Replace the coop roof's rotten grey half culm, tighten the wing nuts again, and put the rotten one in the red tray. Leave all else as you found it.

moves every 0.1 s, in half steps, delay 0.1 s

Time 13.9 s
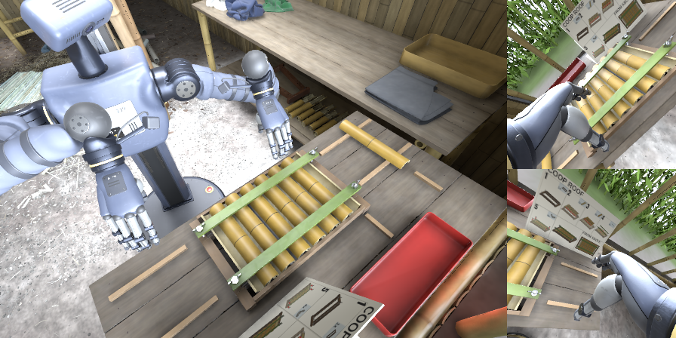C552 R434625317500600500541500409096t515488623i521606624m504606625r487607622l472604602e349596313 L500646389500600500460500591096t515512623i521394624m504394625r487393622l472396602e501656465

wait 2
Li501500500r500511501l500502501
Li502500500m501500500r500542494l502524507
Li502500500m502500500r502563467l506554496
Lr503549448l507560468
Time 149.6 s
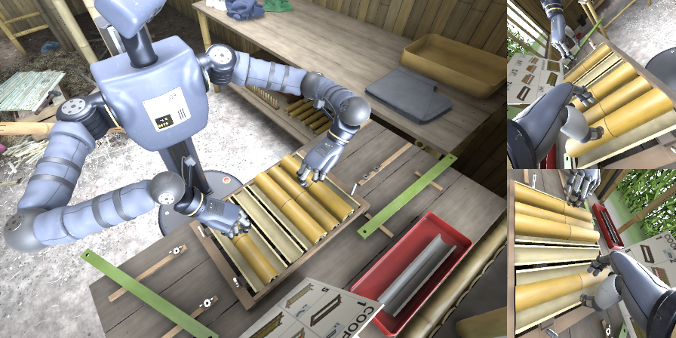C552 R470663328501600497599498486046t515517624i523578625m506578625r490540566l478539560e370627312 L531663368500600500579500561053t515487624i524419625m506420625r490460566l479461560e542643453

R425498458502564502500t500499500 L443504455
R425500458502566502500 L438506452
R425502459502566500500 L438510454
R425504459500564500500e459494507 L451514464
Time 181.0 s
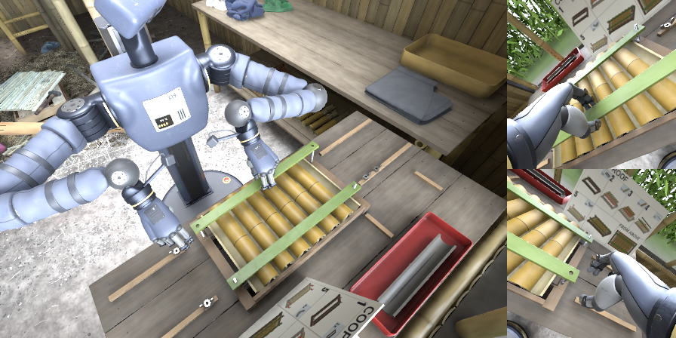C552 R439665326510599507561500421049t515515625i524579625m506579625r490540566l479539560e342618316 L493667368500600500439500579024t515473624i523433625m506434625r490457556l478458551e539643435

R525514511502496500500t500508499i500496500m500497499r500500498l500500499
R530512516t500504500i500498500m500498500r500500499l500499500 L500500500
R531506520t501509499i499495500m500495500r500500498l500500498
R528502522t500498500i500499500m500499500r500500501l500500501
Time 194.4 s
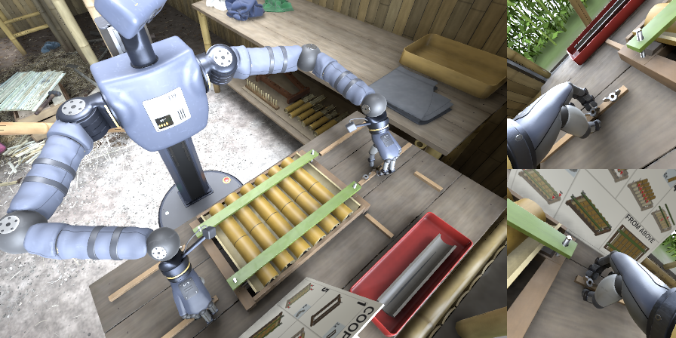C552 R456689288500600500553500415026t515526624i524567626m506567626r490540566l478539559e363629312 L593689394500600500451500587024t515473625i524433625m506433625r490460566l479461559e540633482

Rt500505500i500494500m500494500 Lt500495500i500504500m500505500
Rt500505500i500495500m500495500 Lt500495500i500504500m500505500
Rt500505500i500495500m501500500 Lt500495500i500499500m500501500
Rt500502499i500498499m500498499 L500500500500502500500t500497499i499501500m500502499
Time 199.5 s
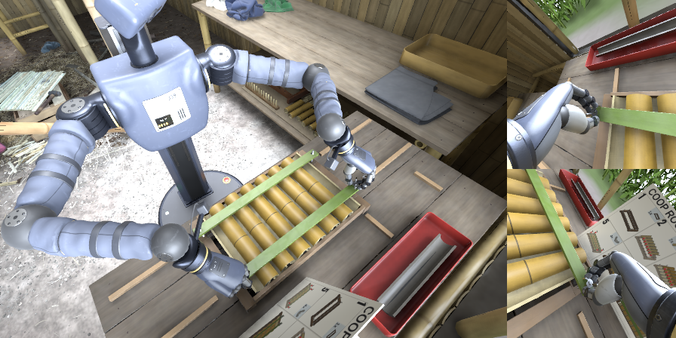C552 R476672298500600500596500470015t516531624i524560625m507561625r490542556l478542551e373622311 L565672367500600501404500529013t514465625i525435626m507439625r490457556l478458551e543637455

Rt500485500i500517500m500516500l501497503 Lt501516500i499486500m500485500r501503503l501503503
Rt500481500i500520500m500519500r500499506l500499504 Lt501522500i499481500m500480500r500501505l501502505
Rt499487500i500515500m500514500r500499504l500499503 Li499488499r500501503
Rl501499506 Lr500500502l500500502
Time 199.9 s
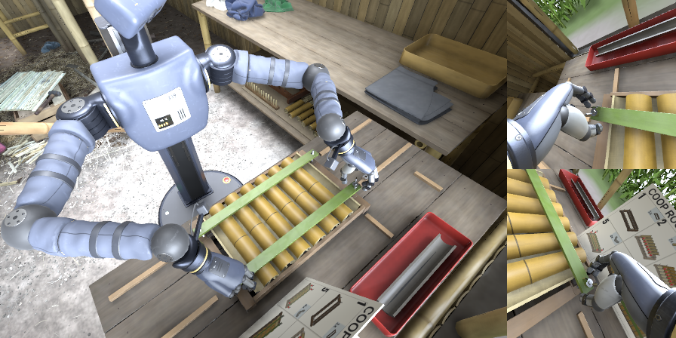C552 R476672297500600500596500470051t516514624i524579625m507580625r490540561l478540554e373622311 L565672367500600501404500530050t515485625i524418626m507421625r490459560l479461555e543637455

Rr500500502 Lr500500502l500500502
Rt500499500r500500502 Lr500500502
Rr500500502 Lr500500502
Rr500500502 Lr500500502l500500502
Rr500500502 Lr500500502
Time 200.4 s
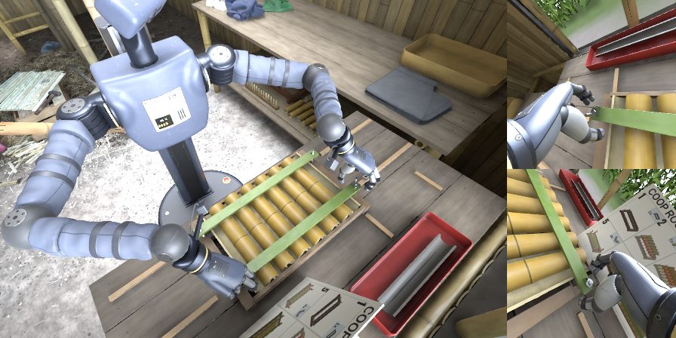C552 R476672297500600500596500470059t515510624i524584625m507584625r490540565l479539559e373622311 L565672367500600500404500530059t515491625i523416625m507416625r490459564l478461559e543637455

Lr500500502
Ll501500501
Lr500501501
hold
L510498500
L531494499
L539492501
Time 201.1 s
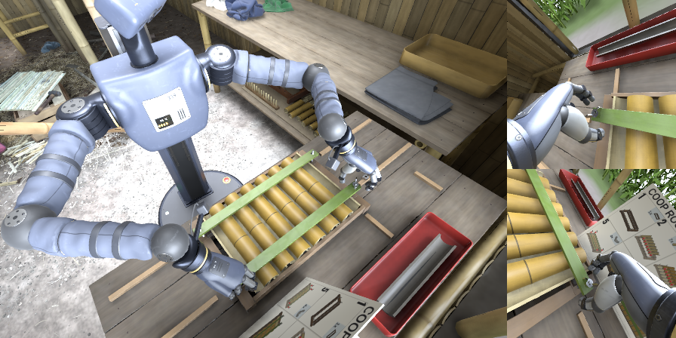C552 R476672298500600500596500470059t515510624i524584625m507584625r490540566l479539559e373622311 L567672367500600501404500530059t515491625i523416625m507416625r490460566l479461560e543637455

L531494511500498500500
L528498514
L535500509
R508498500 L539500493500498500500
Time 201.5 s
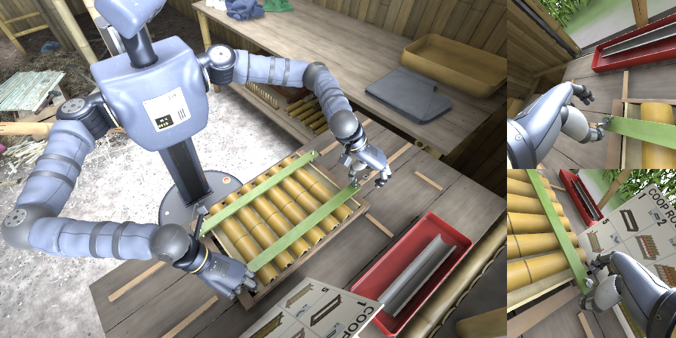C552 R476672298500600500596500471059t515510624i524584625m507584625r490540566l479539559e373622311 L574671369500600501404500529060t515491625i523416625m507416625r490460566l479461560e543636456

R526494496 L535500476498496498500t500498500
R535492500 L520500463t500496500
R527496512 L503500458500496500500t501495500
R524498517500498500500 L483500463e497496462
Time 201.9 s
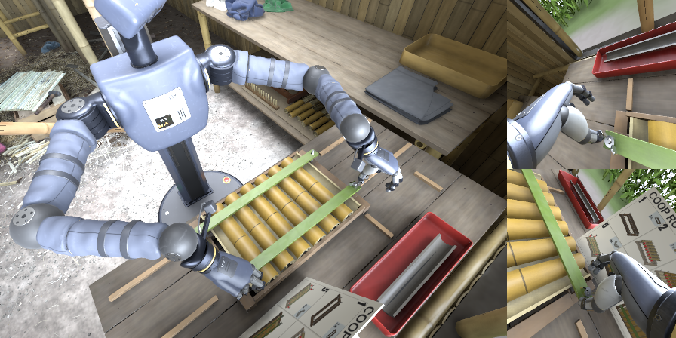C552 R481671298500600500596500470059t515510624i524584625m507584625r490540566l479539559e377622312 L580671364500600500404500527062t512493624i523416625m507416625r490460566l479461560e543636451

R533500511500496500500 L465500471t504496500
R540500495500496500500 L456500487500496498500t505498500
R536500479500496500500 L455502508500496500500t505501500
R523500466t501504500 L465504526t504504500
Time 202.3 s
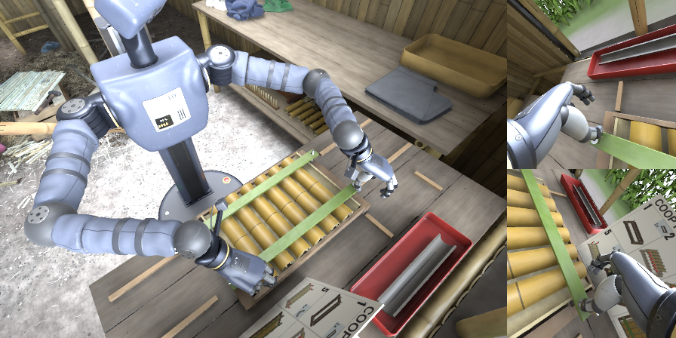C552 R488671299499600500596501473063t515506624i524584625m507584625r490540566l479539559e384623313 L573671359501600500403501525053t515485624i523416625m507416625r490460566l479461560e543636446

R505500460500496498500t500506500 L480502539500498500500t501505500
R487500460500496498500t498506500e496502499 L498502544500496500500t499506500
R468500468500496500500t496505500e478500495 L517500541t497505500
R458502485t495502500e463500492 L533500527500498500500t496505500
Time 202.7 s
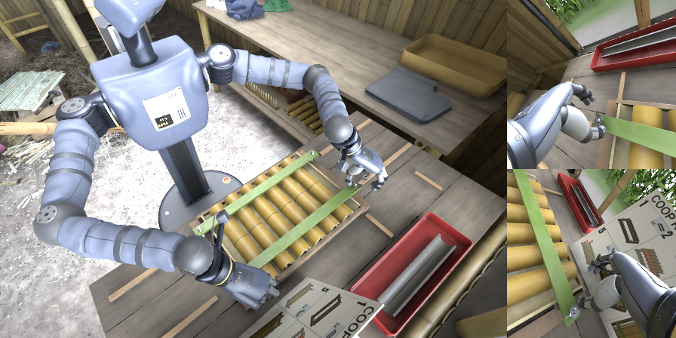C552 R488671291500600500597500475057t518512624i524584625m507584625r490540566l479539559e388624314 L570671367500600500403500523058t520489624i523416625m507416625r490460566l479461560e543636452

R454504504500496500500t495499500e449498491 L543500511502498500500t495502500
R462500523t496496500e455496492 L543498492500496500500t494499500e499504494
R475500536500496500500t498495500 L533500474t495496500e499498467
R496500544500494500500t501494500 L518500463500498500500t497494500
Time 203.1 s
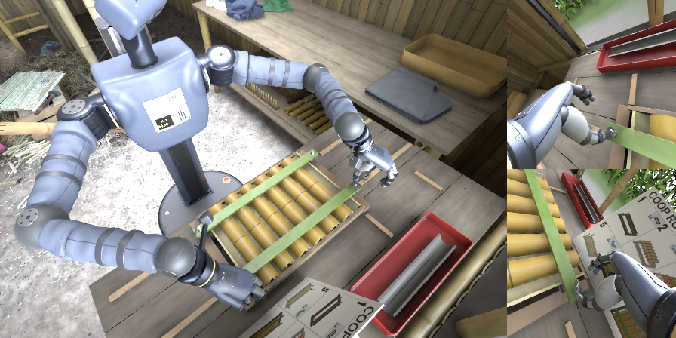C552 R480671293500600500597500478055t511514624i524584625m507584625r490540566l479539559e379623312 L578671368500600500402500520065t514496624i523416625m507416625r490460566l479461560e543637454

R516502544 L499500459500498500500t500493500
R532502532500496500500t504496500 L481500463500496498500t503493500
R542502515t505498500 L465500473t505494501
R542500497500498500500t506500500 L457502489500498500500t507498501
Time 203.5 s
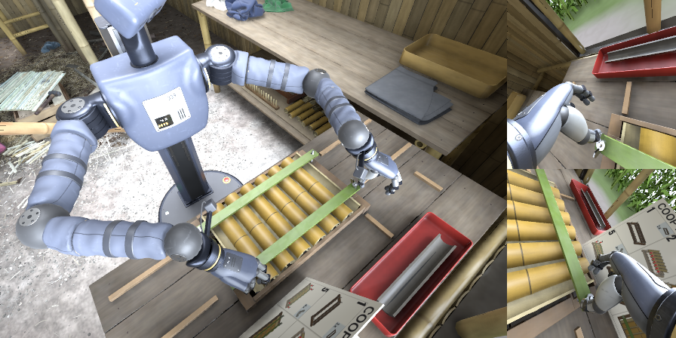C552 R484672300500600499598500481063t511506624i524584625m507584625r490540566l479539559e380623312 L578671361500600500402500519057t509488624i523416625m507416625r490460566l479461560e542636446

R536500479500496500500t506504500 L455502508500496500500t507502501
R523498464t504506501 L465504528t505505500
R505498458500498500500t501508501 L481502541t502506500
R483500461500496500500t497507500 L502500545500498502500t500506500
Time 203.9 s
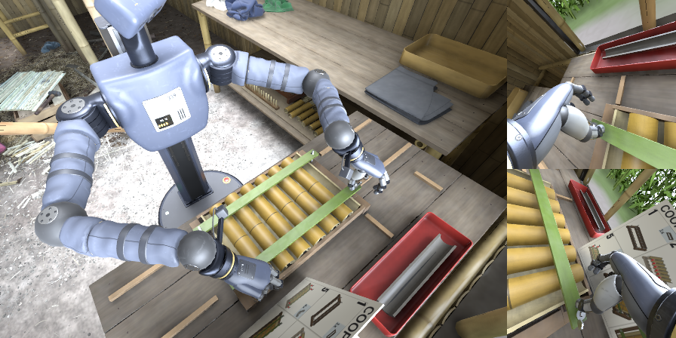C552 R490672295499600500599501483063t520506624i524584625m507584625r490540566l479539559e388624314 L570672364501600500401501517055t519486624i523416625m507416625r490460566l479461560e542638447

R467500471t495505500 L521500538500496502500t498506500
R456502485500496500500t493502500 L534500525t495504500
R454504504500496500500t493499500e449494491 L543500509500498500500t494501500
R462504523500496500500t495496500e455494492 L541500491500498500500t494498500e501492485
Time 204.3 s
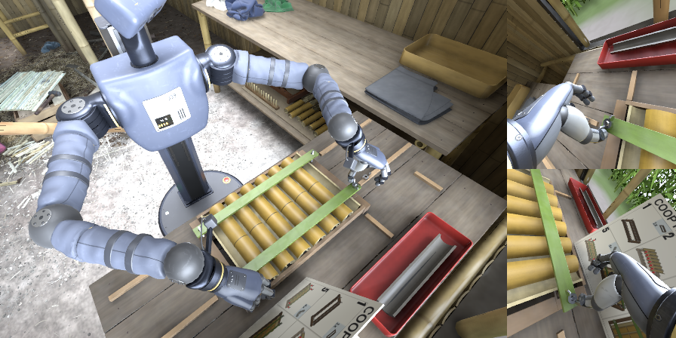C552 R484671291500600500599500486053t516516624i524584625m507584625r490540566l479539559e384625313 L575672370500600500401500515064t519495624i523416625m507416625r490460566l479461560e543637454

R478502538500496500500t497494500 L531498473500496500500t496496500
R498500546500496500500t500494500 L515498460t498494500
R516502542500496500500t502495500 L497502458500498498500t501494500
R533500529500496500500t504496500 L478500466500496498500t503493500
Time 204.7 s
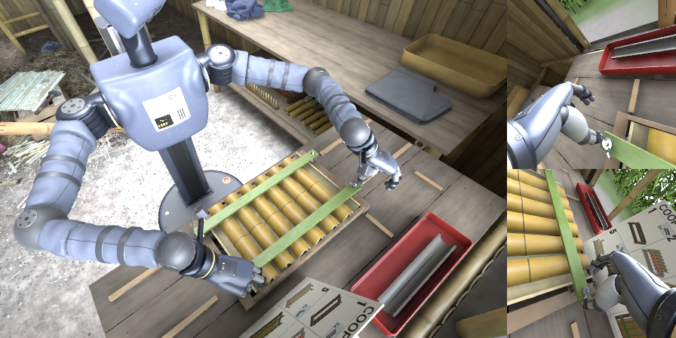C552 R481672300500600499599500489059t510509624i524584625m507584625r490540566l479539559e379624312 L579672363500600500401500513061t509492624i523416625m507416625r490460566l479461560e542637446

R544500513502496500500t506498500 L464500477t506495500
R542500495 L455502492500498500500t507499500
R534500476500498500500t506505500 L456504512500496500500t506503501
R518500463500496500500t503507500 L468502530t504506501
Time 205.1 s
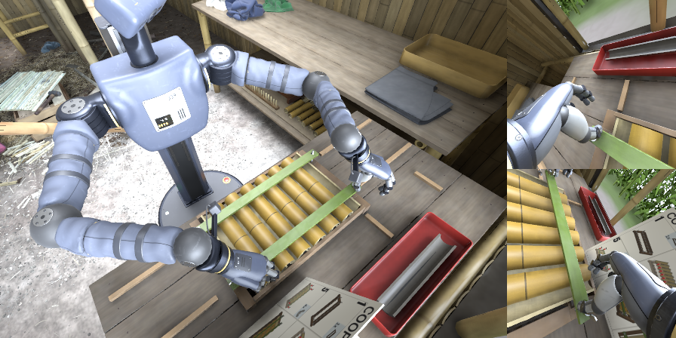C552 R489672300500600500600500491066t516503624i524584625m507584625r490540566l479539559e385625313 L573672361500600500401500511053t515484624i523416625m507416625r490460566l479461560e542637444

R501500457500496500500t500509500 L485502542500498500500t501506501
R483500459498496500500t496507501 L504502544500498500500t499505500
R466500469498496498500t494506501 L523502538500496502500t497505500
R456500487t492501500e455496490 L536498523t495503500
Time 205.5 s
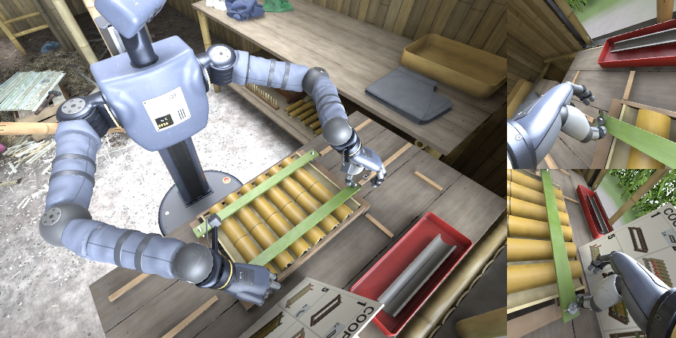C552 R488672293499600500600501494055t521513624i524584625m507584625r490540566l479539559e389626314 L571672369500600499400500509060t520491625i523416625m507416625r490460566l479461560e543638451

R453502509500496500500t493498500 L542498505502498500500t494500500e502492500
R463502525t495495500 L540498487e500488484
R480502539500496500500t498493500 L530498469500498498500t496495499
R501502543500496500500t501493500 L512502462500496500500t499494499
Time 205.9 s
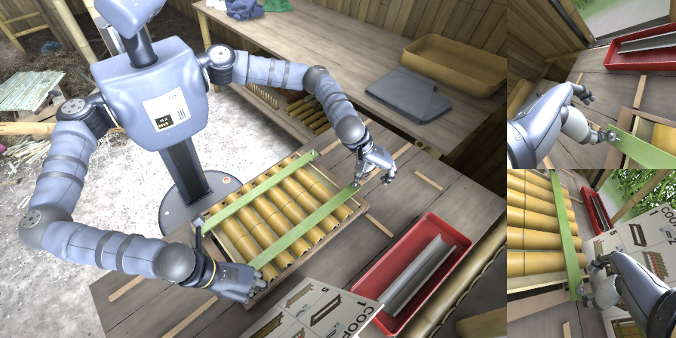C552 R480672295500600499600500496054t511515624i524584625m507584625r490540566l479539559e380625312 L579672369500600501400500507064t513496624i523416625m507416625r490460566l479461560e543636451

R521500538502496500500t503494500 L495500458t501493500
R535500527502496502500t505496500 L478500464498498498500t504494500
R541500511500496502500t506499500 L460500478498496498500t506496501
R541500491500496500500t506503500 L456502498500496500500t507500501
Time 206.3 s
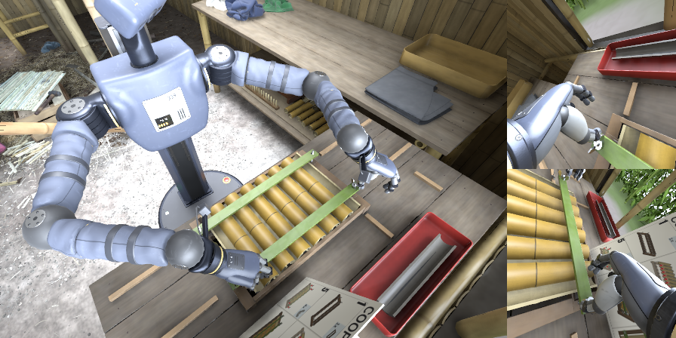C552 R486672302499600500600501500065t512503624i524584625m507584625r490540566l479539559e384625313 L576672362500600500400500504053t511485624i523416625m507416625r490460566l479461560e542637443

R533500474t505506500 L458504516t506504501
R518498461500498498500t502508501 L469504527500498500500t503506500
R498498455498496498500t497509501 L487502532t500507500
R479498462t495507500 L498500529502498500500t498507500
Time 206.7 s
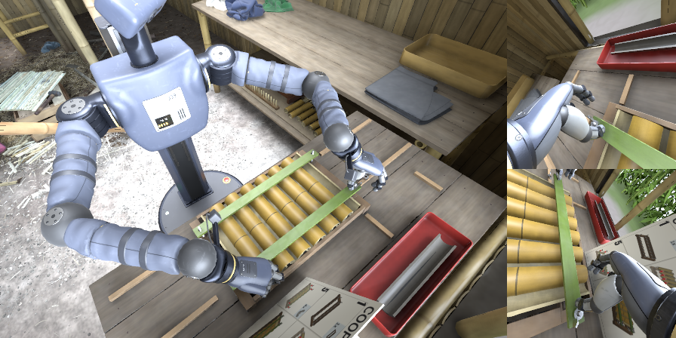C552 R490672297500600500600500502061t521508624i524584625m507584625r490540566l479539559e390626314 L570672365500600499400500503055t519486624i523416625m507416625r490460566l479461560e542638445

R463500473500496500500t493504500 L503500522502498502500t497506500
R455502490500496500500t494500500 L503498514t495504500
R455502510500496500500t495496500 L501498506500500500500t495501500
R467502526500496500500t497494500 Lt495499500
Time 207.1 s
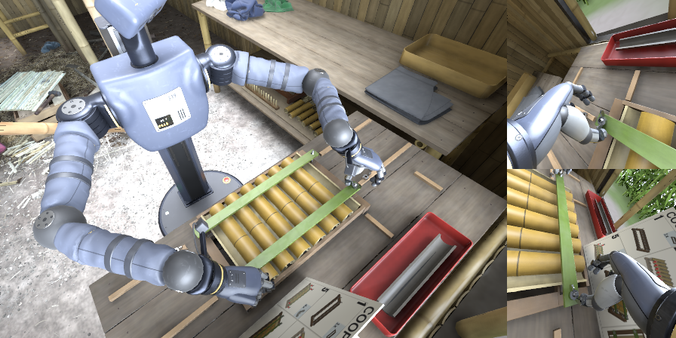C552 R483672293500600500600500504052t515517624i524584625m507584625r490540566l479539559e385627313 L571673369500600500400500502063t518494624i523416625m507416625r490460566l479461560e543638449

R483500533500496500500t499493500 Lt495498500
R496500530t501494500 Lt496497500
R503500524500498500500t503495500 Lt496496500
R504498516t504497500 Lt497496500
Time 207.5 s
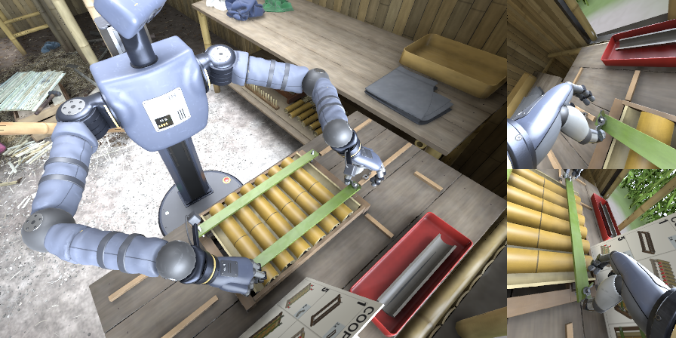C552 R480673299500600500600500507059t510510624i524584625m507584625r490540566l479539559e379628312 L570673369500600500400500502062t515494624i523416625m507416625r490460566l479461560e543638450

R502498508t505498500 Lt497496500
Rt506500500 Lt498495500
hold
Rt505502500
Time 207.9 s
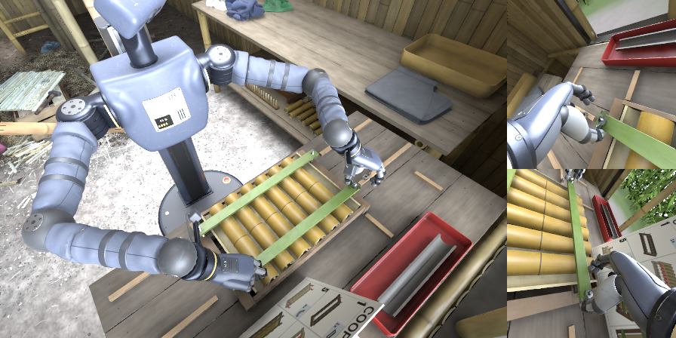C552 R480673300500600500600500507062t513506624i524584625m507584625r490540566l479539559e379628312 L570672369500600500400500502061t514492625i523416625m507416625r490460566l479461560e543638450

Rt505503500 Lt499495499
Rt504504500
hold
Rt503505501 Lt499495500
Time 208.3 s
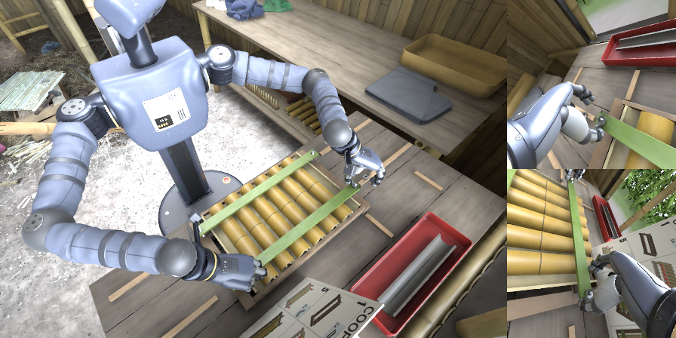C552 R480673300500600500600500507062t515507624i524584625m507584625r490540566l479539559e379628312 L570673369500600500400500502060t514491624i523416625m507416625r490460566l479461560e543638450

hold
R496498499500498500500t501502500i500495500m500495500 L496498501500496500500t500498500i500509500m500505500
R487498497500494500500t500501500 L487496499500486500500t501499500i500510500
R480496492500492500500t499500500i500495500m500495500e483492498 L478496493500480500500i500505500m500505500
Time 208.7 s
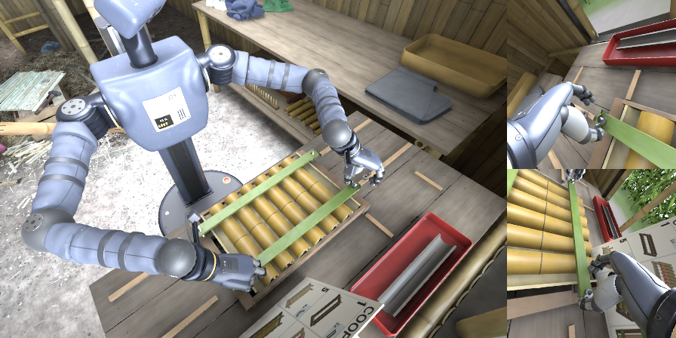C552 R479672300500600500600500510056t516509624i524580625m507580625r490540566l479539559e378628312 L569672369500600500400500497053t514490624i523423625m507420625r490460566l479461560e542639448

R477496489500492500500t499499500i500495500m500495500e483494498 L473496490500480500500i500503500m500505500e497496470
R482498492500494500500i500488500m500488500 L478498493500484500500i500510500m500512500e498498480
Ri500488500m500488500 Lt500498500i500502500m500503500
R498500498t500511500i499498500m500498499 Lt501487499i500503499m500503498r500500499l500500499
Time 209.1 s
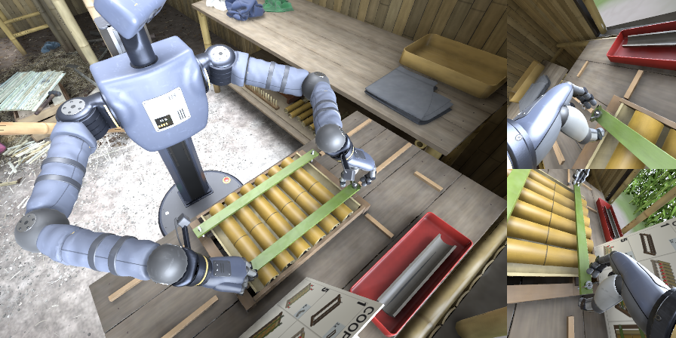C552 R476672298500600500599500514046t515508624i524569625m507569625r490540566l479539559e376627312 L565672368500600500401500486045t515490624i524430625m507429625r490460566l479461560e542639444

Rt500504500i500498500m500497500 Lt500496500i500503500m500504500r500500501l500500501
Rt500510500i500498500 Lt500491500i500504500m500504500l500500501
Rt500513500 Lt499490501i500503501m500503501r500500501
Rt500513500 Lt500490499i500503499m500503499r500500499l500500499
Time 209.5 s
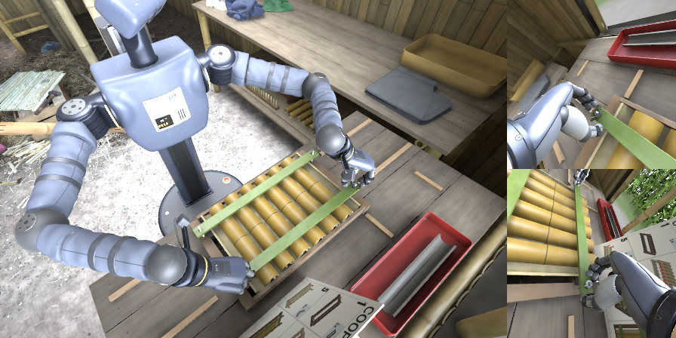C552 R476672298500600500599500514031t515520625i524566625m507566625r490540566l479539559e376627312 L565672368500600500401500486030t515478624i524433625m507432625r490460567l479461560e542639444

Rt501513497i499493498m499493497r500500499l500500499 Lt502478494i499512497m499512496r500500497l500500497
Rt500503500i500499500m499500500r500500501l500501500 Lt500499500i500501500m499500500r500499500l500500499
Rt500508498i499497499m500496499r500500499 Lt500491498i499503499m500503499r500499499l500500499
R500500500500514500500t501516495i499494498m500492497r500500498l500500498 L500500500500512500500t500499500i500501500m500499501r500499498l500499498
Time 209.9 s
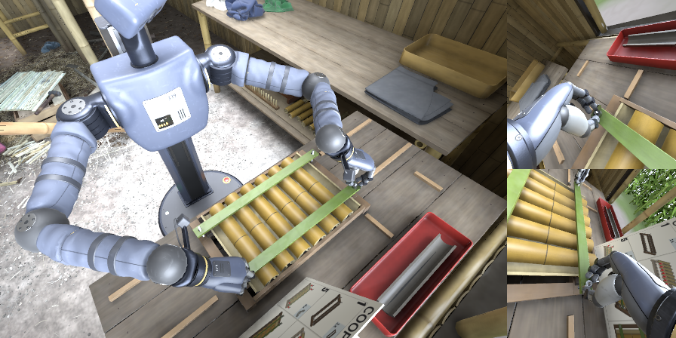C552 R476672298500600500599500514019t516530624i523563625m506564625r490540566l479539559e376627312 L565672368500600500401500486015t516467623i523438624m506437624r490460565l478461558e542639444

R502500500500538500500t500498501i500503501m500502501r500500501l500499500 L500500500500536500500t500505501i501497501m500498501r500500501l500500501
R502498502500554500500t500493502m500504501 L502500502500552500500t500508503i501495502m500496502
R502498502500560500500t499492502m500505501 L502500502500556500500
R502500500500560500500t500495501 L502500500500556500500i500499500
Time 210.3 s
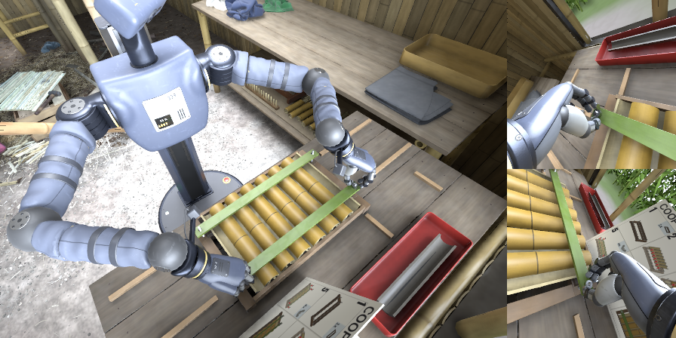C552 R476672298500600500599500485022t515529624i523565625m506566625r490540566l479539559e374625312 L565672368500600500401500514022t515472624i524435626m506435625r490459566l478461559e543638450

R502502498500560500500 L502500500500558500500t500499500
R502500498500560500500 L502500500498558500500
R502500500500562500500t500501500m500499500e523484501 L502500500498556502500t499498499
R502500500500562500500t500502500 L502500500500556502500i500501500
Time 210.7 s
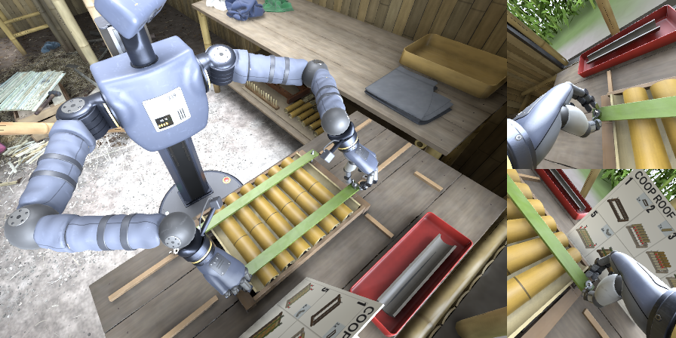C552 R476672298500600500583500444027t515525625i523566626m507568626r490540566l479538559e375622312 L566672368500600500416500554024t516473625i524434625m506434625r490459566l478461559e543637460

R502500498500560500500m499498500 L500500500500556500500e499486533
R502500498500560500500t501503500m499497500 L500500498498558500500t498498499i500502500
R500500498498562500500t502503499m499497499 L502500498498558500500
R500500498498562500500t502504499m500497499 L500500498500556500500
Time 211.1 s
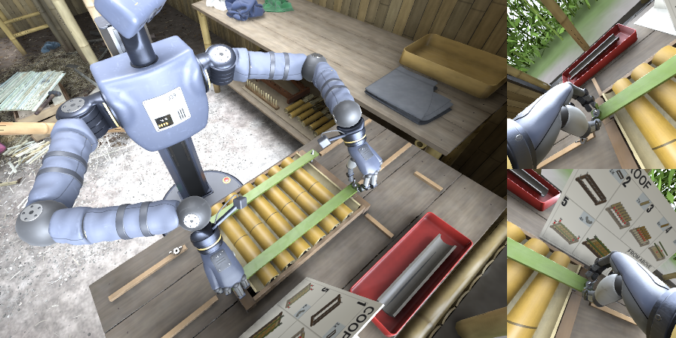C552 R477672298500600500550500413026t514526625i523566626m506568626r490540566l479538559e382620312 L566672367500600500445500584023t515472624i524434626m506434625r490459566l478461559e543634466

R500500498500560502500m500496499 L500500498500556500500i500502499
R500500498500560500500m500496499e554494514 L500498498500558500500e500502498
R500500500500560500500t502504499 L500498498500558500500
R500500500500560500500 L500498498500558500500i500503500
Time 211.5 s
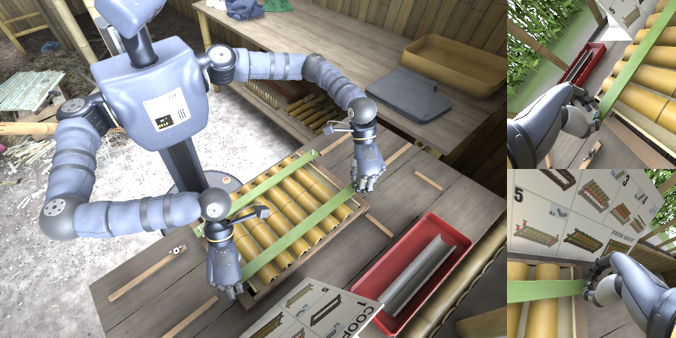C552 R477672297500600500507500400025t514526625i523566626m507567626r490540566l479538559e393620315 L567672367500600500484500599023t515472624i524434625m506434625r490459566l478461559e543634467

R500500498500560500500t503504499m499496498 L500500498500558500500t498498500
R500500498500560500500t503504499 L498500498500558500500
R500500500500560502500t503505499e555500527 L498500498500558500500i500503499
R500498500500548502500t504505499m500496499 L498500498500558500500
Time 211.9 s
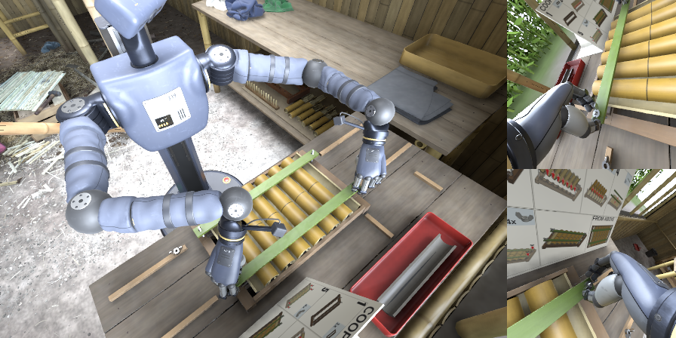C552 R477672297500600500463500407024t514527624i523566626m506567625r490540566l479538559e404622319 L566672366500600500526500597023t515472624i523434626m506434625r490459566l478461559e543636460

Re523492511 L498500498500558500500
L498498500500546500500
Rt505505499m499495498
Li501504499
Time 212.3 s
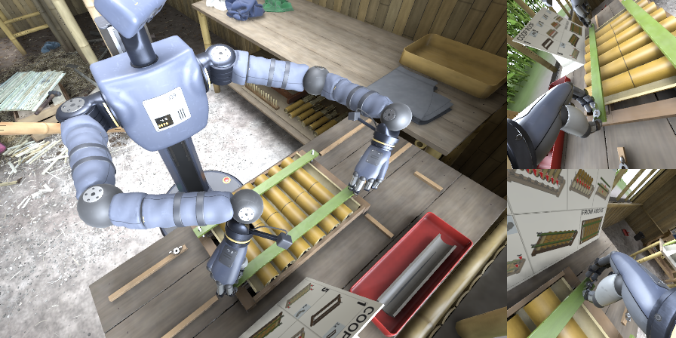C552 R477672297499600500449500414024t514527624i523566626m506566625r490540566l479538559e409620322 L566672366500600500558500581024t517474625i523434626m506434625r490459566l478461559e543636449

Lt495496499
R500498500500502498500m500495498
Rt506506500 Lt494495499i502504499
hold
R500498500500514500500 Lt494495499i502505499
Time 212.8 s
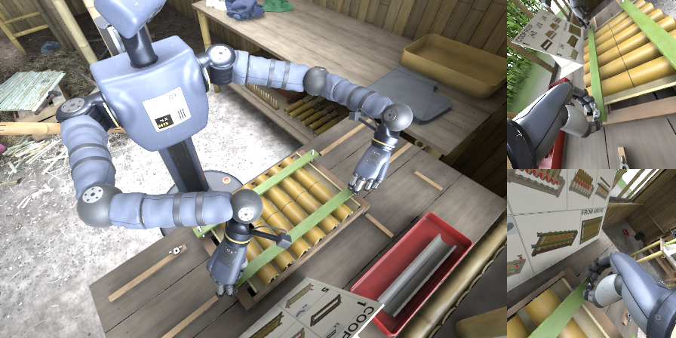C552 R477672297500600500449500414024t513527624i523566626m506566625r490540566l479538559e409620322 L566672366500600500558500581024t517473625i523434626m506434625r490459566l478461559e543636449

R498500498500538500500t507506499m499495498e535486521 Lt494495499e500502500
R500500500500542500500e536476525 Lt494495498
R498498500498524500500t509507499 L497500503500502500500
Rt510507499m499493499 Lt493495498i500505498
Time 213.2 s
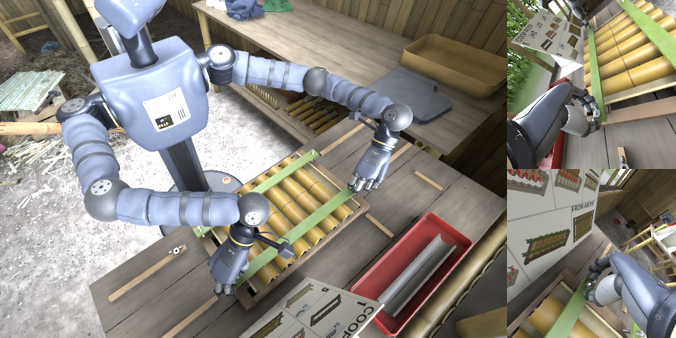C552 R477672297500600500434500425024t511527625i523566626m507567625r490540566l479538559e414618325 L566672366500600500558500581023t516473625i524434626m506434625r490459566l478461559e543637449

R498498500500504500500t511507499m499492498
Rt512507498
Rm498492497 Lt494494498
Rt513508498 L498498502
